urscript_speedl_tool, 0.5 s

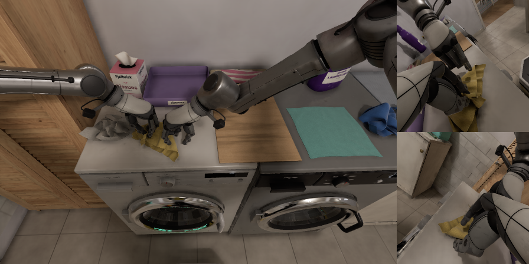R -70 500 391, -10 100 -1, -99 -10 -6, 20, tips 14 25 134, 16 76 136, 7 47 80, -11 43 71. L -177 495 427, 0 100 0, -100 0 -7, 0, tips 18 -47 132, 25 -60 136, 6 -59 135, -11 -55 132. Base. Head 0 49. Camera 547, 0 76 66, 100 0 0

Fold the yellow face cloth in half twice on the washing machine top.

speedl(in_tool([0.000, -0.001, 0.048, 0.03, 0.01, -0.02]), a=5) # right
rq_move(205) # right
set_thumb([0.000, 0.000, 0.000]) # right
set_index([0.000, 0.000, 0.000]) # right
set_middle([0.000, 0.000, 0.000]) # right
set_ring([0.000, 0.000, 0.000]) # right
speedl(in_tool([0.000, 0.000, 0.000, 0.00, 0.00, 0.00]), a=5) # left
rq_move(255) # left
set_thumb([0.000, 0.000, 0.000]) # left
set_index([0.000, 0.000, 0.000]) # left
set_middle([0.000, 0.000, 0.000]) # left
set_ring([0.000, 0.000, 0.000]) # left
set_base([0.000, 0.000, 0.000])
set_head([0.00, 0.00])
